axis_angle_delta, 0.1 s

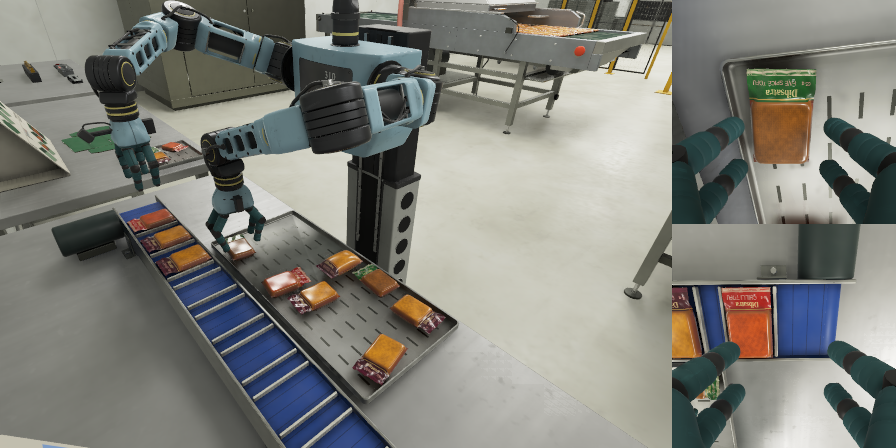R 526 -153 1013, 0 0 -100, 1 -100 0, 63, tips 19 -40 131, 19 40 131, -19 40 131, -19 -39 131. L 398 31 887, 0 1 -100, -99 11 1, 57, tips 19 37 131, 19 -37 131, -19 -37 131, -19 37 131. Base. Camera 695 732 1388, -54 -65 -54, -77 64 1

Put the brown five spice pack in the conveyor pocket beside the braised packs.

right position: 0.0 0.0 0.0; rotation: -1.00 -0.02 -0.02 0.1; gripper: 6.4; thumb: 0.0 0.0 0.0; index: 0.0 0.1 0.0; middle: 0.0 0.1 0.0; ring: 0.0 -0.1 0.0
left position: 0.0 0.0 -1.4; rotation: -0.53 -0.84 -0.16 0.2; gripper: 5.7; thumb: 0.0 0.0 0.0; ring: 0.0 0.0 0.0
base: 0.0 0.0 0.0
